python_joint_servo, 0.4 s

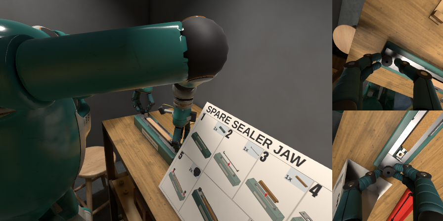R joints 103 42 -101 99 99 -65 24, 436 -67 83, 0 0 -100, 65 76 0, 28, tips 0 -23 145, 12 22 146, -12 22 146. L joints 61 69 -56 120 -99 89 9, 381 244 85, 0 0 -100, 59 -81 0, 28, tips 0 23 145, 12 -22 146, -12 -22 146. Torso joints 487. Base. Camera 182 -606 486, 31 85 -42, 94 -32 5
right.servo_j([1.800, 0.728, -1.761, 1.720, 1.736, -1.127, 0.421])
right.gripper.move(0.028)
right.move_thumb(0.000, -0.023, 0.145)
right.move_index(0.012, 0.022, 0.146)
right.move_middle(-0.012, 0.022, 0.146)
left.servo_j([1.066, 1.200, -0.980, 2.086, -1.722, 1.555, 0.151])
left.gripper.move(0.028)
left.move_thumb(0.000, 0.023, 0.145)
left.move_index(0.012, -0.022, 0.146)
left.move_middle(-0.012, -0.022, 0.146)
torso.move(0.487)
base.move(0.000, 0.000, 0.000)

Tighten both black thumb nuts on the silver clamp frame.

right.servo_j([1.796, 0.725, -1.764, 1.718, 1.732, -1.123, 0.440])
right.gripper.move(0.018)
right.move_thumb(0.000, -0.020, 0.145)
right.move_index(0.012, 0.015, 0.147)
right.move_middle(-0.012, 0.017, 0.147)
left.servo_j([1.062, 1.197, -0.985, 2.087, -1.730, 1.550, 0.136])
left.gripper.move(0.016)
left.move_thumb(0.000, 0.014, 0.143)
left.move_index(0.012, -0.012, 0.145)
left.move_middle(-0.012, -0.014, 0.145)
